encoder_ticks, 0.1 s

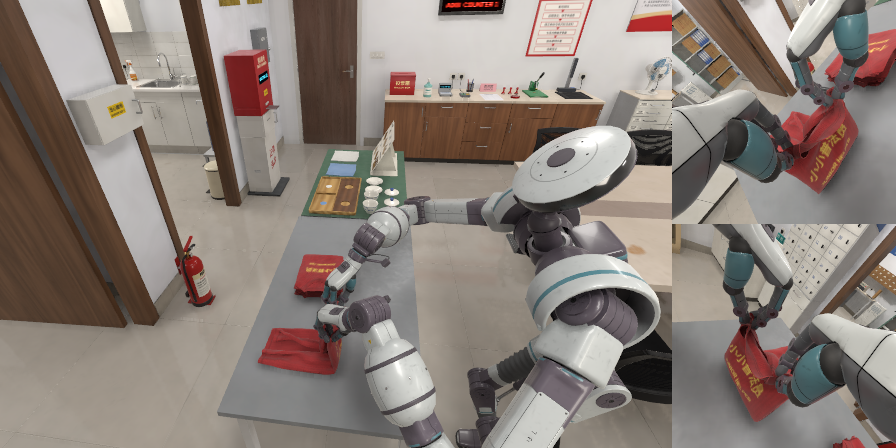R joints 82 44 -60 120 -128 67 -149, 669 -26 186, 7 10 -99, 78 62 11, 0, tips 23 53 150, 30 72 153, 6 71 153. L joints 62 39 -34 124 42 -82 25, 672 112 187, 10 -5 -99, -88 46 -11, 0, tips 24 -52 151, 32 -70 154, 6 -67 153. Torso joints 452. Base. Camera 544 809 1075, 13 -82 -55, -99 -14 -2
2978,2544,1367,3417,587,2807,354,0,23,53,150,30,72,153,6,71,153,2754,2496,1659,3459,2525,1113,2329,0,24,-52,151,32,-70,154,6,-67,153,452,0,0,2048

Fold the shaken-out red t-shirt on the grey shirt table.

3010,2514,1363,3337,619,2805,305,0,25,77,139,29,53,145,6,64,149,2801,2472,1642,3383,2541,1122,2299,0,26,-79,139,29,-50,145,7,-60,150,451,0,0,2048
